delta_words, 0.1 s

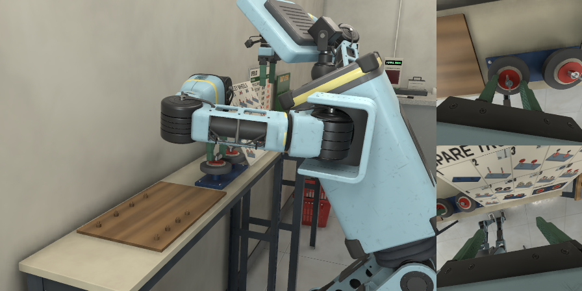R 182 136 1534, 0 100 0, 38 0 93, 110. L 2 341 1246, 0 100 0, 68 0 74, 45. Base. Camera 421, 1 24 97, 100 -2 0

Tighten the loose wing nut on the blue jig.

R right 0 L ccw 26 open 2 B500500500
